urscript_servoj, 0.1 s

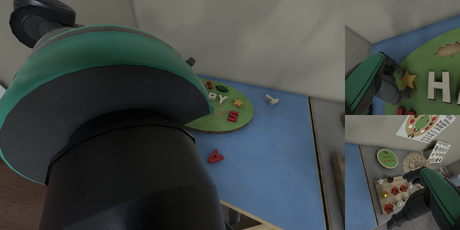R joints 119 14 -78 99 -101 100 -98, 425 66 381, 0 0 -100, 100 0 0, 96, tips 15 -12 123, 21 106 124, 4 106 125, -13 107 122, -28 104 102. L joints 69 121 -100 112 43 -49 98, 218 665 35, 1 1 -100, -22 -98 -1, 18, tips 15 -23 124, 15 -69 125, 7 -44 65, -10 -41 57, -22 -41 52. Torso joints 288. Base. Head 71 47. Camera 60 75 500, 16 64 -75, 94 -33 -8
servoj([2.0730, 0.2506, -1.3685, 1.7298, -1.7627, 1.7475, -1.7031]) # right
rq_move(0) # right
set_thumb([0.015, -0.012, 0.123]) # right
set_index([0.021, 0.106, 0.124]) # right
set_middle([0.004, 0.106, 0.125]) # right
set_ring([-0.013, 0.107, 0.122]) # right
set_little([-0.028, 0.104, 0.102]) # right
servoj([1.1960, 2.1050, -1.7486, 1.9503, 0.7500, -0.8548, 1.7062]) # left
rq_move(207) # left
set_thumb([0.015, -0.023, 0.124]) # left
set_index([0.015, -0.069, 0.125]) # left
set_middle([0.007, -0.044, 0.065]) # left
set_ring([-0.010, -0.041, 0.057]) # left
set_little([-0.022, -0.041, 0.052]) # left
set_torso([0.288])
set_base([0.000, 0.000, 0.0000])
set_head([1.2393, 0.8217])

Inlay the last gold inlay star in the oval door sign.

servoj([2.0733, 0.2495, -1.3686, 1.7286, -1.7627, 1.7476, -1.7033]) # right
servoj([1.1956, 2.1027, -1.7503, 1.9488, 0.7492, -0.8539, 1.7068]) # left
rq_move(188) # left
set_thumb([0.015, -0.018, 0.125]) # left
set_index([0.014, -0.074, 0.125]) # left
set_middle([0.006, -0.043, 0.072]) # left
set_ring([-0.010, -0.040, 0.062]) # left
set_little([-0.021, -0.039, 0.058]) # left
set_base([0.000, 0.000, 0.0001])
